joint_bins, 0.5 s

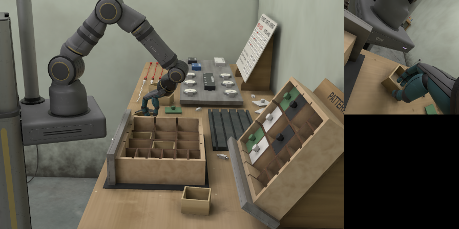R joints 29 31 11 109 18 74 -151, 350 -42 42, -4 3 -100, -55 83 5, 20, tips 13 23 105, 18 55 105, 4 55 105. Torso joints 530. Base. Camera -85 -1601 593, 30 90 -32, 95 -31 1

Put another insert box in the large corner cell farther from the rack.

128 128 128 128 128 128 128 22 128 134 128 128 122 128 128 123 128 128 128 128 128
